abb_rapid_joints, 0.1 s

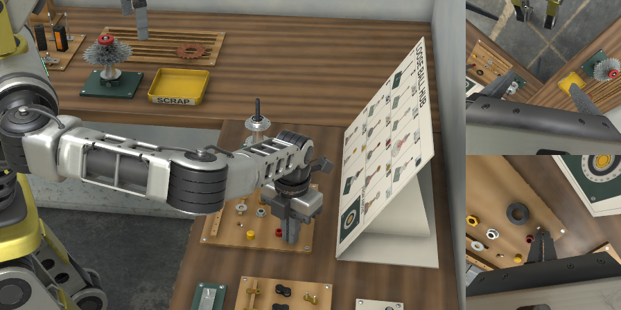R joints 91 49 -112 86 -87 69 8, 486 -286 13, 0 0 -100, 49 -87 -1, 5. L joints 131 39 -94 114 128 -97 76, 319 121 324, 0 0 -100, 0 100 0, 110. Torso joints 434. Base. Camera 1 -1300 1046, 28 75 -60, 93 -36 -3
T_ROB_R: MoveAbsJ [91.1,48.6,-112.2,86.3,-87.4,68.7,7.7], vmax, fine, tool0;
T_ROB_R: g_MoveTo 4.9;
T_ROB_L: MoveAbsJ [130.7,39.0,-94.3,114.2,127.7,-96.5,76.2], vmax, fine, tool0;
T_ROB_L: g_MoveTo 110.0;
Set_torso [434.1];
Set_base [0.0,0.0,0.0];

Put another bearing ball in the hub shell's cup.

T_ROB_R: MoveAbsJ [93.0,49.0,-111.4,87.4,-86.7,71.0,8.1], vmax, fine, tool0;
T_ROB_R: g_MoveTo 5.9;
